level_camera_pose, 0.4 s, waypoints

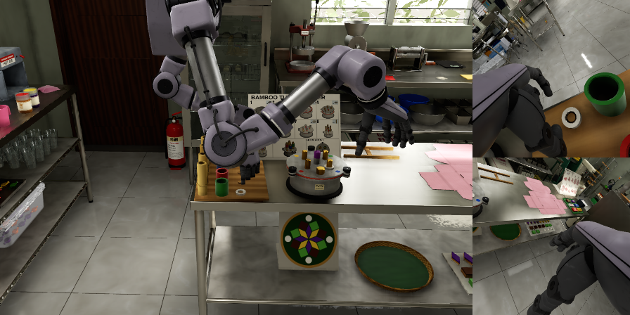R 336 393 905, 0 100 0, 84 0 55, 96, tips 15 -12 123, 26 105 124, 5 106 125, -16 106 122, -40 102 103. L 32 741 1370, 0 100 0, -15 0 99, 31, tips 16 -15 108, 24 -77 109, 5 -44 74, -11 -40 66, -27 -38 59. Base. Camera 806, 0 43 90, 100 0 0
R584598476500600500584500555096t500500500i500500500m500500500r500500500l500500500 L508685592500600500485500599031t500500500i500500500m500500500r500500500l500500500 B500500500

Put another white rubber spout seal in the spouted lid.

L506688592500600500485500599031
